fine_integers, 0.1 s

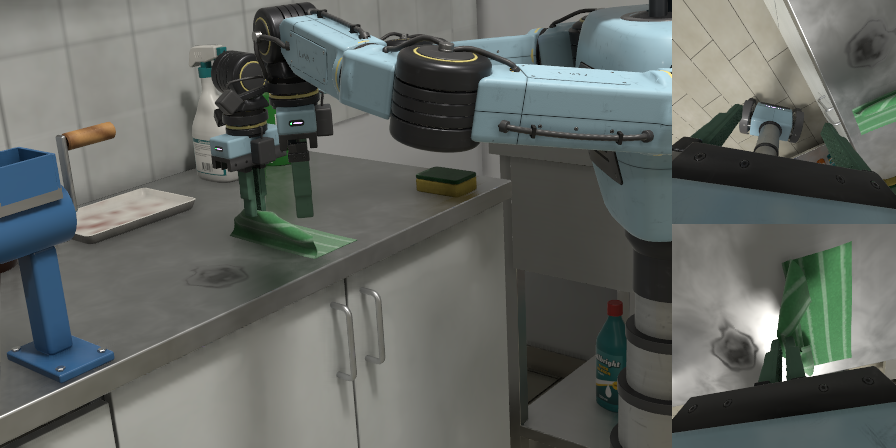R 565 -257 74, 0 0 -100, -75 -66 0, 7. L 487 -5 161, 0 0 -100, 0 -100 0, 110. Camera 480 1250 527, -2 -95 -31, -100 5 -8
56500,-25707,7391,-28642,12899,-62,707,48670,-452,16126,31415,7,-1,11000

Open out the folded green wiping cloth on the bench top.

59280,-23342,5182,-28647,12907,-149,490,48660,-466,16119,31411,9,-10,11000
